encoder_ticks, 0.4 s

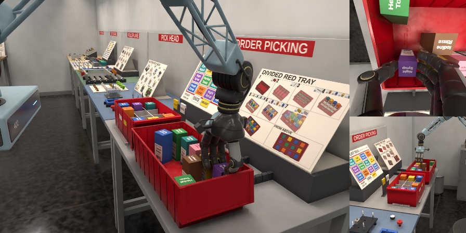R joints 46 56 50 103 -54 49 -66, 714 -114 129, -1 3 -100, -10 99 3, 45, tips 0 -35 176, 30 32 178, 0 33 178, -30 33 178. Torso joints 629. Base. Camera 380 -726 508, 27 91 -31, 96 -28 2
2571,2687,2619,3218,1433,2610,1300,45,0,-35,176,30,32,178,0,33,178,-30,33,178,629,0,0,2048

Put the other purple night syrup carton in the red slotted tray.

2572,2687,2620,3218,1434,2609,1299,28,0,-15,169,30,21,175,0,23,176,-30,24,176,629,0,0,2048
